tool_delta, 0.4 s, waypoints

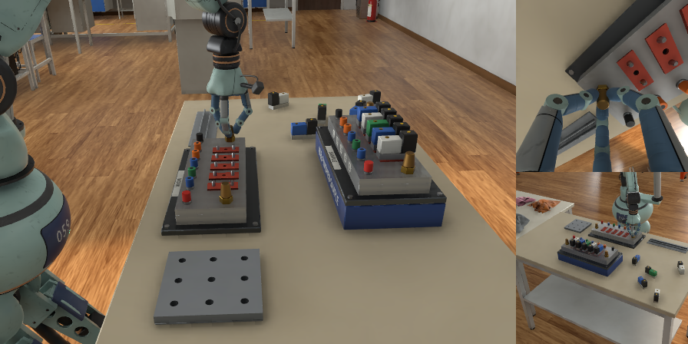R -75 398 1040, 0 100 0, -93 0 -36, 13, tips 0 -13 146, 13 8 146, -12 7 146. Base. Camera 1294, -1 44 90, 100 2 0

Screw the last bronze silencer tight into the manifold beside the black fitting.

R499501500500500585487t500510495i486492493m512492492
